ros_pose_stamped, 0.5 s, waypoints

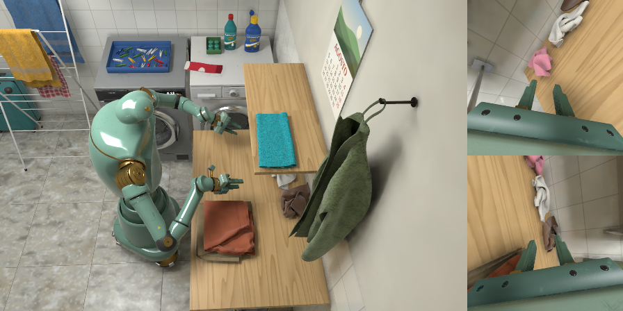R 555 -177 995, 87 25 -42, 42 5 91, 36. L 573 188 980, 87 -11 -48, -49 -39 -78, 33. Base. Camera 427 -1101 2450, 6 60 -80, 100 -6 3
right_pose: {position: {x: 0.5550, y: -0.1770, z: 0.9945}, orientation: {x: 0.530, y: 0.654, z: 0.443, w: 0.310}}
right_gripper: {position: 0.0363}
left_pose: {position: {x: 0.5734, y: 0.1879, z: 0.9804}, orientation: {x: -0.703, y: 0.498, z: -0.447, w: 0.241}}
left_gripper: {position: 0.0335}
base: {forward: 0.0000, left: 0.0000, turn_left: 0.000}

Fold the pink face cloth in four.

left_pose: {position: {x: 0.5923, y: 0.1769, z: 0.9630}, orientation: {x: -0.834, y: 0.312, z: -0.424, w: 0.165}}
left_gripper: {position: 0.0305}
